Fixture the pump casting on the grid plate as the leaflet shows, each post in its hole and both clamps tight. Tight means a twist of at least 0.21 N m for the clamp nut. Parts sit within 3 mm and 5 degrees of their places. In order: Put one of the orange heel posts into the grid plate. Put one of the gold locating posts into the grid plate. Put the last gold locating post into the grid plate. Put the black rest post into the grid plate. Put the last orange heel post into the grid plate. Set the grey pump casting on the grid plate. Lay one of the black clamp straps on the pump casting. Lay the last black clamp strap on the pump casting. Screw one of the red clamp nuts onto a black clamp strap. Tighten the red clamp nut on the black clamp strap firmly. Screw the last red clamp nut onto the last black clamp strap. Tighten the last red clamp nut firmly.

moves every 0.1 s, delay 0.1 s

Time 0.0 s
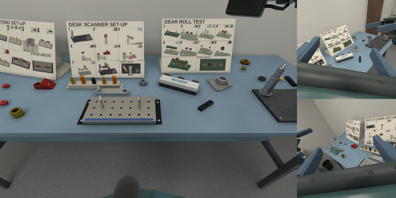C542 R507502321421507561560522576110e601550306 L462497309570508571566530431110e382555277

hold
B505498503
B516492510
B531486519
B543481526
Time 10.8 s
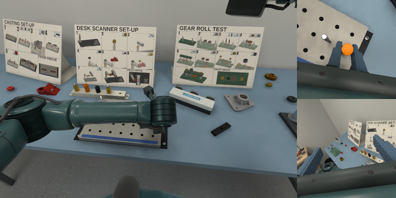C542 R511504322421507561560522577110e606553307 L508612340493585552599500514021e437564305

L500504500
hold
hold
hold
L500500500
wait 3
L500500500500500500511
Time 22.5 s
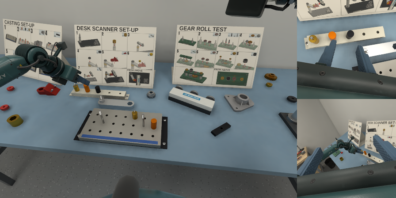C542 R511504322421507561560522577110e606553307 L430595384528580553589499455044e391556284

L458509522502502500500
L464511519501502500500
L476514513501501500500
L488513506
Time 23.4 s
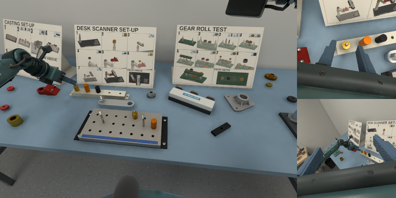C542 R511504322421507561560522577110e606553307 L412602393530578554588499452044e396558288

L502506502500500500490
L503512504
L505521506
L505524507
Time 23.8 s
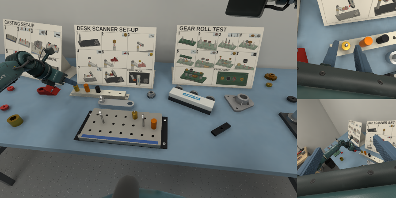C542 R511504322421507561560522577110e606553307 L413605394530578554588499452034e398559289

L506523507
L504517505
hold
L500502501
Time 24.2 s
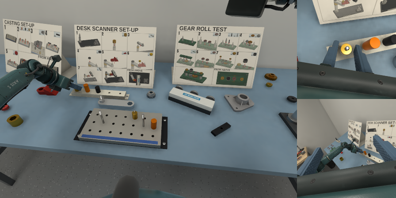C542 R511504322421507561560522577110e606553307 L415613397530578554588499452034e403563292

L499500500499500501500
L500500500499500501466
L500500500500500500500
hold
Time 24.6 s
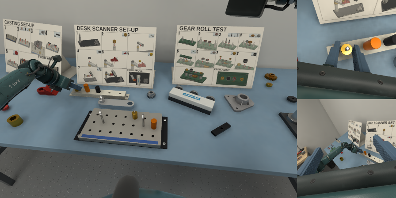C542 R511504322421507561560522577110e606553307 L415614397530579554588500452024e404563293

hold
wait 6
L500495501
L500487500
L502473499
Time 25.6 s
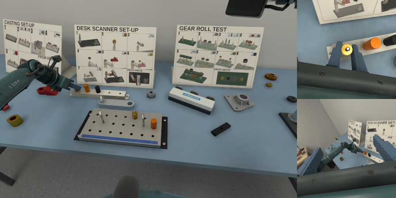C542 R511504322421507561560522577110e606553307 L415613397530579554588499452021e404563293

L505463496
L514458489
L523460481
L531467473500499500500
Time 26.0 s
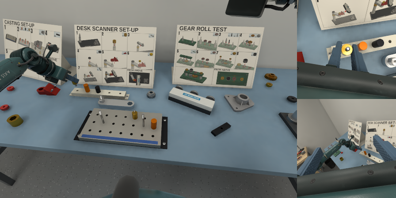C542 R511504322421507561560522577110e606553307 L418600395530579554588500452021e398557290

L536476468500498499500
L539484466e482490484
L541490465500499499500e486493486
L542494464500499500500
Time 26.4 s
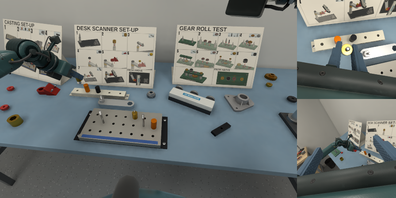C542 R511504322421507560560522577110e606553307 L431589382528579555589500454021e389553282

L542497464500499500500
L541498464500498500500
L541500464
L541500464499499499500
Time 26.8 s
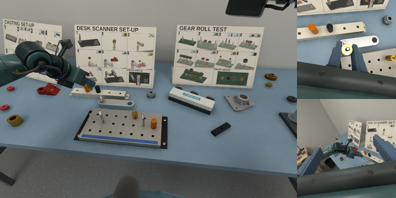C542 R511504322421507561560522577110e606553307 L449587367527578556590500456021e386552279

L541501465499499499500
L541504465500498500500
L540507465
L539510466500499500500e515506514
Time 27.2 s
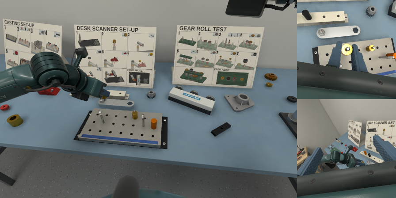C542 R511504322421507561560522577110e606553307 L465588352526578556591500459021e388554281

L537513468499499500500e518507516
L534520470500498500500e520513515
L530526473e520520512
L523531480e516521507
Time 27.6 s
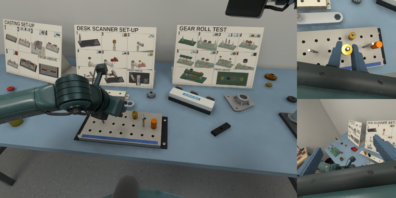C542 R511504322421507561560522577110e606553307 L481594339524578557592501461021e395558288

L515533487499500500500e512520503
L507527494e506515499
L502518497e502509498
L500509499
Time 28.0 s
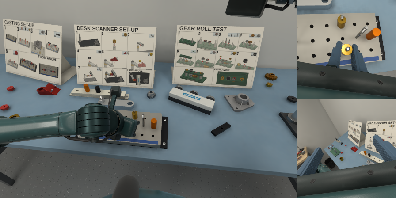C542 R511504322421507561560522577110e606553307 L488606333524579557592500461021e401566289

hold
L500500500
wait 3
L500500500
L501502499501499499500
L501504499
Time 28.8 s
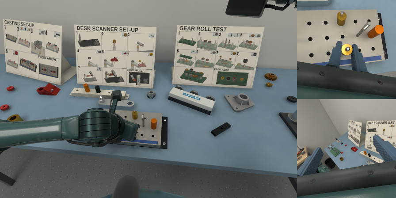C542 R511504322421507561560522577110e606553307 L488609333524579557592500461021e401567289

L500504499
L500504500
L500504500
L500506500
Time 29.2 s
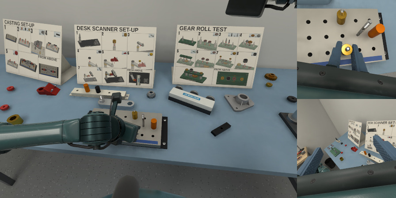C542 R511504321421507561560522577110e606553307 L488610333524578558593500462021e401568288

L500508500
L500498501500500500500
hold
hold
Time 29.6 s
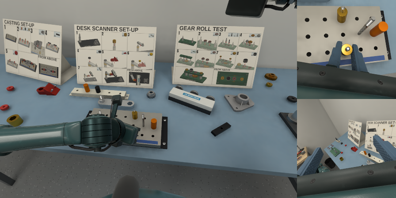C542 R511504322421507561560522577110e606553307 L488612332524578558593500462021e401569288

hold
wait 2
L501498500
L501497500
hold
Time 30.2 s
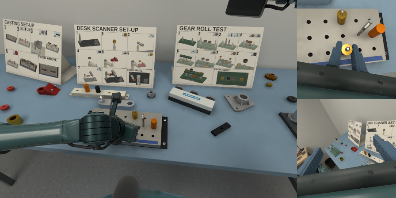C542 R511504322421507561560522577110e606553307 L488610333524578558593500462021e401568288

L500498500
hold
hold
hold
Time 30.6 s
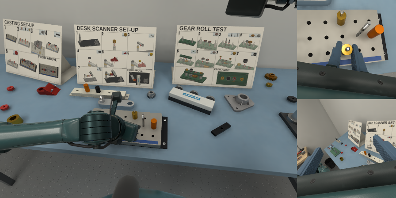C542 R511504322421507561560522577110e606553307 L488609333524578558593500462021e401568289

L499502500499500500500
L499503500
L500504500
L500505499
L500506499
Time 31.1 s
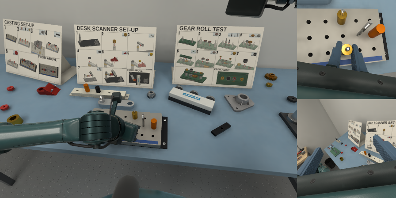C542 R511504321421507561560522577110e606553307 L488610333524578557593500462021e401568288

L500507500
L500505500
L500505500
L500505500
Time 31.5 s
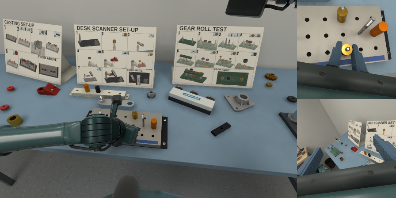C542 R511504321421507561560522577110e606553307 L488613332524578557593500462021e401569288

L500504500
L500503500
hold
hold
L500500500500500500500
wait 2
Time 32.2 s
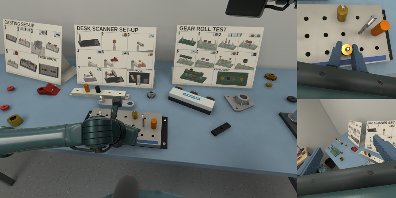C542 R511504322421507561560522577110e606553307 L488614333524578558593500462021e401570288

hold
L500500500500500500511
hold
hold
hold
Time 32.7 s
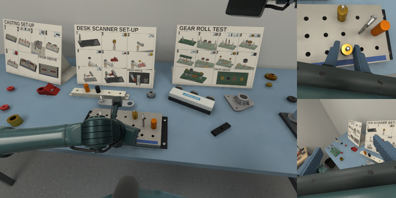C542 R511504322421507561560522577110e606553307 L488614332524578558593500462032e401570288

L500499500
L500495500
L499487501
L498475504499499500500
L493467510499496500500
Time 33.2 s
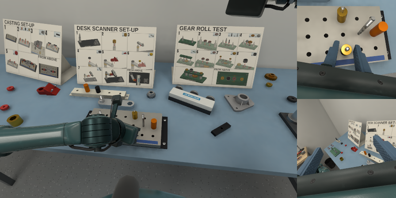C542 R511504322421507561560522577110e606553307 L488611333524578558593500462032e401569288

L485465521499491500500
L476470531498486501500
L470478538498482501500e500481506
L468486541498481500500
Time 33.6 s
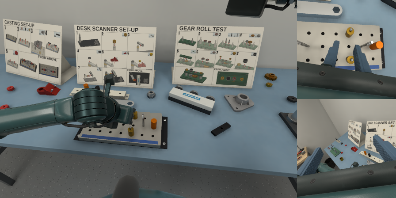C542 R511504321421507561560522577110e606553307 L482598340516579559596500473032e400562290

L466492543498480500500
L466496543497480500512
L466498542497480500500
L466500542498480500500
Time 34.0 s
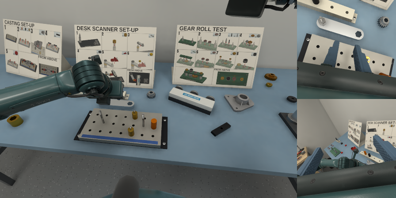C542 R511504322421507561560522577110e606553307 L468594358500582558600499501035e402558293

L467501542499480500500
L467503541498480500500
L468505541498481500500
L470508539499482500500
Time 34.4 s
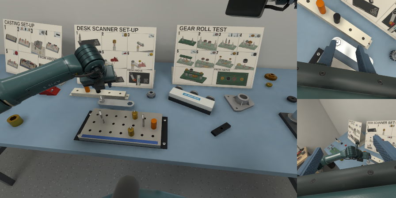C542 R511504322421507561560522576110e606553307 L454594375484584552595499530044e407556297

L474512533499484500500
L480514525499488499500
L489514514500493500500
L496512506
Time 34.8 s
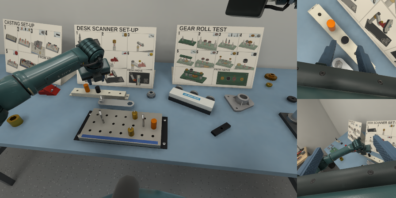C542 R511504322421507561560522576110e606553307 L443599389474586545586500551044e417556301

hold
hold
hold
L498507501500500500490
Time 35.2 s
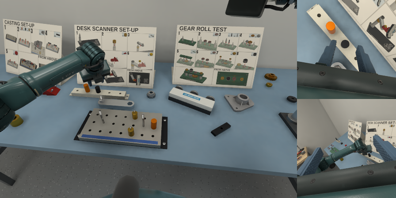C542 R511504321421507561560522577110e606553307 L442602391472585545585500553044e418557302

L497514503
L496522505
L497525506501500500500
L497523505
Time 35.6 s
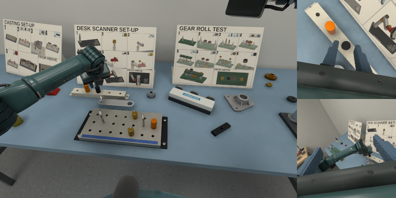C542 R511504322421507561560522577110e606553307 L441607392472585545585500553034e420559302

L498517504
L498508502
hold
L500500500
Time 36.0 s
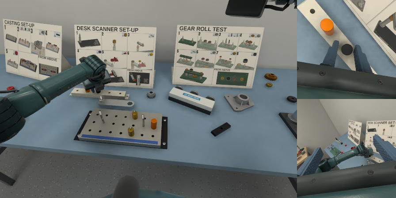C542 R511504322421507561560522577110e606553307 L440614394472585545585499553034e422562302

L500500500500500500466
hold
hold
hold
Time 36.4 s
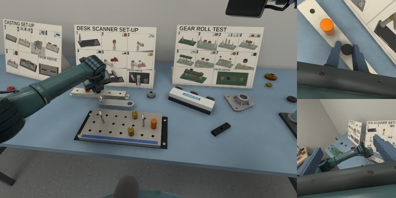C542 R511504322421507561560522577110e606553307 L440614393472585545585499553022e421562302

hold
hold
L500495500
L500488500
L502476500
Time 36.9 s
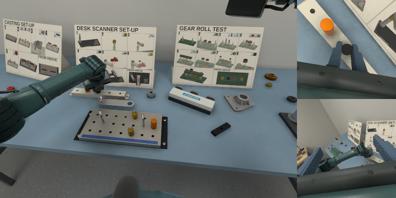C542 R511504322421507561560522577110e606553307 L440614393472585545585499553021e421562302

L505466498500501500500
L515462492500502500500
L525464486500504500500
L536475481500506500500
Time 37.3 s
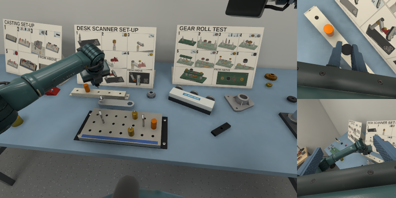C542 R511504322421507561560522577110e606553307 L443601392473585546586499552021e419557302

L542487476500507500500
L544497471499507500500
L539500466499508500500
L531501459500508500500
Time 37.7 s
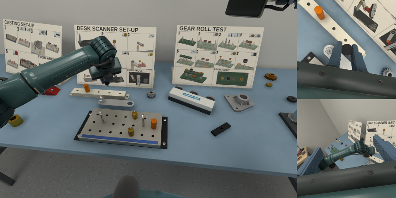C542 R511504322421507561560522577110e606553307 L459594382477585548590499544021e419555302

L521501454500508500500
L511501451499508500500
L503503450499508500500
L498510453499507500500
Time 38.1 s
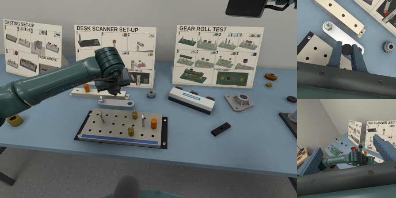C542 R511504322421507560560522577110e606553307 L469594364483584551595499532021e413558299

L497518458499506500500e478509485
L498527469499504500500e484511487
L498531480500503500500
L499526491
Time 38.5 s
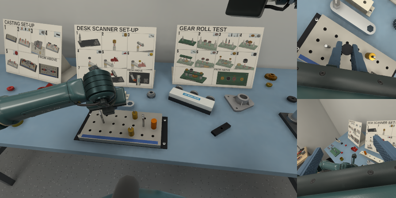C542 R511504321421507560560522577110e606553307 L468601347488585552597500524021e404562293

L500518497
L500508500
L500503500
hold
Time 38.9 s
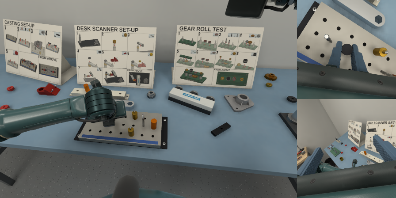C542 R511505322421507561560522577110e606553307 L468609344488585552597500523021e403566291

hold
L500501500
L500502499
L500503499
L500504500
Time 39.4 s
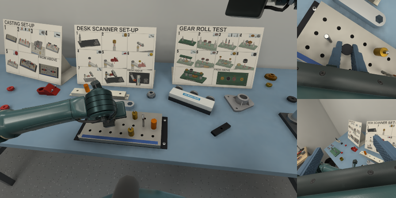C542 R511504322421507561560522577110e606553307 L468610344488585552597499523021e403566291

L500505500
L500505500
L500505500
L500505500
